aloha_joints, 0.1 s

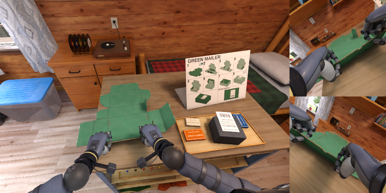R joints -1 32 -45 127 -19 -54 58, 424 -69 44, 36 24 -90, 91 13 40, 0, tips 18 37 106, 19 51 108, 7 45 62, -10 43 56, -22 42 51. L joints 15 45 -62 126 -19 -53 75, 431 81 41, 35 -26 -90, -90 18 -40, 0, tips 18 -37 106, 19 -51 107, 7 -46 63, -10 -43 56, -22 -42 51. Torso joints 760. Base. Head -13 46. Camera 128 -18 632, 68 -15 -72, -22 -98 0
[0.262, 0.785, -1.081, 2.201, -0.328, -0.926, 1.317, 0.00, 0.018, -0.037, 0.106, 0.019, -0.051, 0.107, 0.007, -0.046, 0.063, -0.010, -0.043, 0.056, -0.022, -0.042, 0.051, -0.024, 0.561, -0.783, 2.219, -0.336, -0.936, 1.009, 0.00, 0.018, 0.037, 0.106, 0.019, 0.051, 0.108, 0.007, 0.045, 0.062, -0.010, 0.043, 0.056, -0.022, 0.042, 0.051, 0.760, 0.000, 0.000, 0.000, -0.218, 0.803]

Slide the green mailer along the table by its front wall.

[0.255, 0.800, -1.079, 2.208, -0.339, -0.929, 1.335, 0.00, 0.020, -0.053, 0.097, 0.022, -0.038, 0.098, 0.007, -0.045, 0.064, -0.011, -0.043, 0.056, -0.021, -0.041, 0.052, -0.009, 0.551, -0.795, 2.209, -0.322, -0.934, 0.997, 0.00, 0.019, 0.053, 0.096, 0.023, 0.036, 0.096, 0.007, 0.045, 0.062, -0.010, 0.043, 0.056, -0.022, 0.042, 0.051, 0.759, 0.000, 0.000, 0.000, -0.219, 0.803]
